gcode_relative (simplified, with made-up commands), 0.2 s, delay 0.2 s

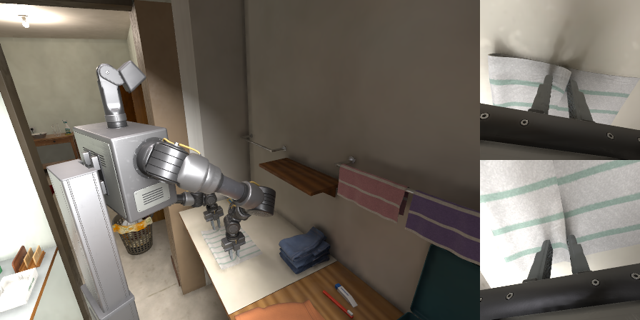R 418 -150 24, 9 8 -99, 92 -38 5, 24. L 529 104 26, 10 -4 -99, 92 -37 11, 24. Base. Camera -265 -850 874, 70 64 -33, 66 -75 -5

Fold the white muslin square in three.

T1 G91 G1 X8.1 Y-3.9 Z0.4
T2 G91 G1 X6.5 Y-2.7 Z-0.5 A0.0 B0.0 C0.0 S26.5
